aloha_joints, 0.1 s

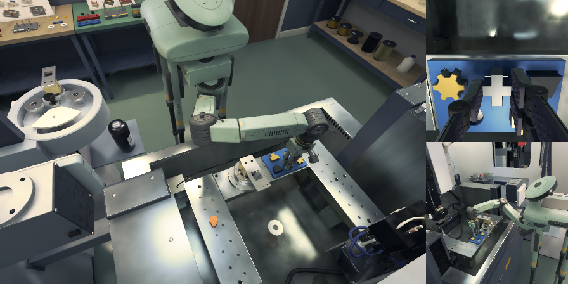R joints 33 114 -78 99 -65 97 71, 669 177 53, 0 0 -100, -1 -100 0, 29. Torso joints 619. Base. Camera 965 -320 814, -54 25 -80, 39 92 3
[0.570, 1.981, -1.359, 1.726, -1.129, 1.698, 1.238, 0.25, 0.619, 0.000, 0.000, 0.000]

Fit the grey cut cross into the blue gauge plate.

[0.572, 1.983, -1.356, 1.731, -1.126, 1.698, 1.242, 0.16, 0.619, 0.000, 0.000, 0.000]
